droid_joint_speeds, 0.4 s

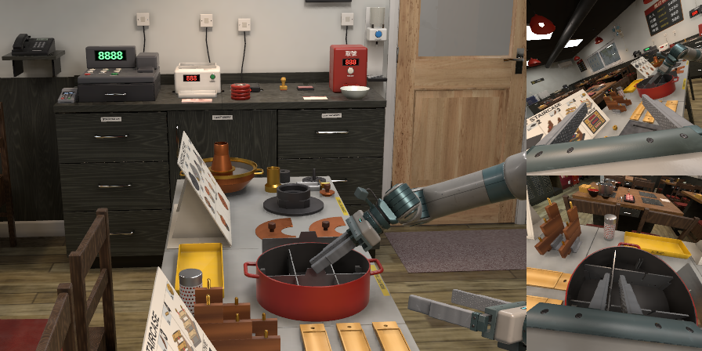R joints 59 29 -66 128 -157 92 63, 640 -47 104, 76 22 -62, 28 -96 0, 22. L joints -33 36 73 137 118 -60 134, 360 444 265, 84 -53 -7, -53 -81 -24, 128. Torso joints 580. Base. Camera 398 1655 829, 21 -94 -28, -98 -21 0

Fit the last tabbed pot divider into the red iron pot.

[-0.01, 0.54, 0.23, 0.16, 0.33, -0.27, -0.16, 0.83, 0.00, 0.00, 0.00, 0.00, 0.00, 0.00, 0.00, 0.00, 0.000, 0.000, 0.000, 0.000]
